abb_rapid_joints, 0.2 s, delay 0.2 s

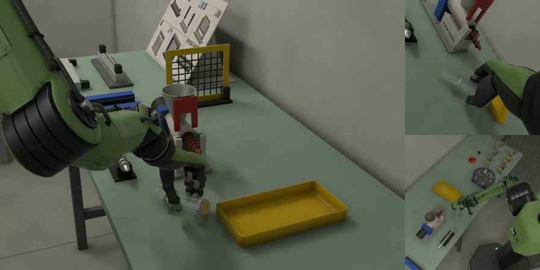R joints -31 41 104 -46 46, 317 -423 33, -5 -18 -98, 94 -33 1, 24, tips 16 26 124, 24 65 125, 7 64 125, -10 43 56. Torso joints 887. Camera -498 -746 615, 84 30 -45, 34 -94 1
MoveAbsJ [-30.6,40.9,103.9,-45.9,46.0], vmax, fine, tool0;
g_MoveTo 24.0;
Set_thumb [15.6,25.6,123.7];
Set_index [23.8,64.7,124.8];
Set_middle [6.7,64.5,124.7];
Set_ring [-10.1,42.7,56.1];
Set_torso [887.3];

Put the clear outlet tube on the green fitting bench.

g_MoveTo 29.0;
Set_thumb [15.6,23.5,123.8];
Set_index [23.6,68.0,125.0];
Set_middle [6.9,67.9,124.8];
Set_ring [-10.1,42.2,56.2];
